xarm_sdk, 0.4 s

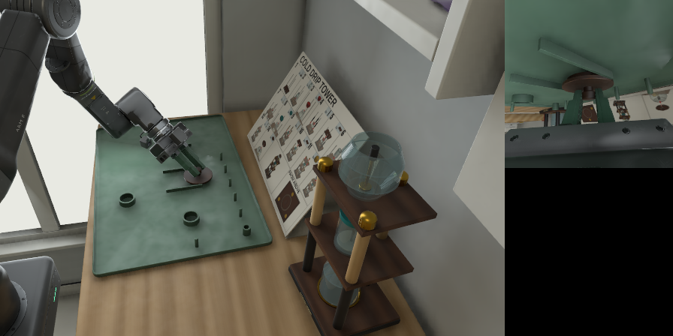R 489 373 33, 60 -47 -64, 62 79 0, 18. Base. Camera 416 -498 734, 19 76 -62, 97 -22 3
arm.set_servo_cartesian([489.0, 372.8, 33.4, 179.9, 49.9, 142.0])
arm.set_gripper_position(143)
base.move(0.0, 0.0, 0.0)

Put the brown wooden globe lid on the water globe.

arm.set_servo_cartesian([489.3, 373.0, 36.3, 180.0, 49.9, 142.1])
arm.set_gripper_position(0)
